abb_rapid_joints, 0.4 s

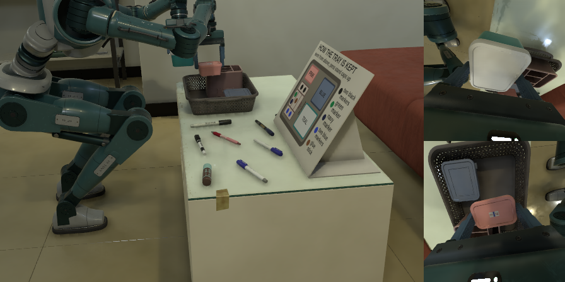R joints 71 14 -70 88 -112 110 158, 466 -44 550, 0 -11 -99, -100 0 0, 85. L joints 55 46 -50 117 86 -95 145, 397 141 572, -3 -35 -94, 99 -12 1, 95. Torso joints 5. Base. Camera 98 -1791 988, 19 90 -38, 97 -22 -4
T_ROB_R: MoveAbsJ [71.4,14.2,-69.6,88.4,-111.5,110.2,157.8], vmax, fine, tool0;
T_ROB_R: g_MoveTo 85.2;
T_ROB_L: MoveAbsJ [55.2,46.5,-49.8,116.7,86.1,-94.8,144.6], vmax, fine, tool0;
T_ROB_L: g_MoveTo 95.2;
Set_torso [4.6];
Set_base [0.0,0.0,0.0];

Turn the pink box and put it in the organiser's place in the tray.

T_ROB_R: MoveAbsJ [78.7,20.9,-77.6,88.1,-105.2,102.5,137.1], vmax, fine, tool0;
T_ROB_R: g_MoveTo 75.4;
T_ROB_L: MoveAbsJ [55.2,46.5,-49.9,116.7,86.0,-94.8,144.6], vmax, fine, tool0;
T_ROB_L: g_MoveTo 85.4;
Set_torso [5.5];
Set_base [-0.1,0.2,0.0];
